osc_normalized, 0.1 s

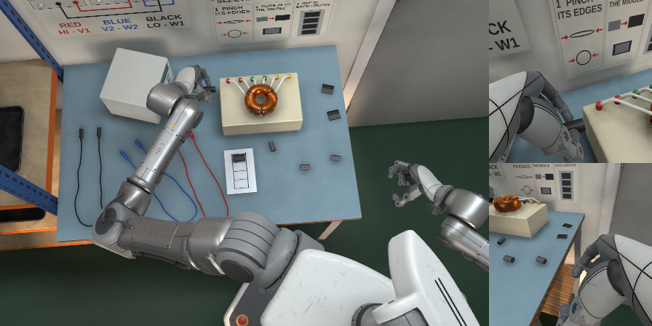R 457 21 92, -34 47 -82, 81 59 0, 27, tips 15 21 122, 17 81 123, 7 47 80, -11 43 71. L 444 617 98, 27 -36 -89, -81 -59 -1, 4, tips 17 -36 122, 19 -64 123, 7 -48 71, -11 -45 62. Base. Camera -28 172 1382, 25 17 -95, 52 -85 -2

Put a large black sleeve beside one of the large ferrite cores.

[0.000, 0.000, 0.000, 0.000, 0.000, 0.000, 0.49, 0.000, 0.000, 0.000, 0.000, 0.000, 0.000, 0.000, 0.000, 0.000, 0.000, 0.000, 0.000, -0.027, -0.111, 0.059, 0.000, 0.000, 0.000, 0.97, 0.002, 0.006, 0.000, 0.000, 0.000, 0.000, 0.000, -0.001, 0.009, 0.000, 0.002, 0.006, 0.000, 0.000, 0.000]
